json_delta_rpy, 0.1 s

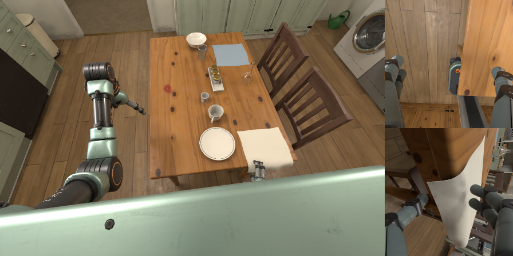R 277 -347 739, 84 -25 -48, 46 -14 88, 62, tips 0 -40 146, 12 39 147, -12 39 147. L 545 238 949, 0 0 -100, 0 -100 0, 126, tips 0 75 145, 12 -74 147, -12 -74 147. Camera 116 -8 1555, 47 -6 -88, -12 -99 0

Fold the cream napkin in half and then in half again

{"right": {"position": {"x": 2.1, "y": -0.2, "z": 5.4}, "grip": 0.41, "thumb": {"thumb_x": 0.0, "thumb_y": 3.4, "thumb_z": 0.0}, "index": {"index_x": 0.0, "index_y": -3.3, "index_z": 0.0}, "middle": {"middle_x": 0.0, "middle_y": -3.3, "middle_z": 0.0}}}
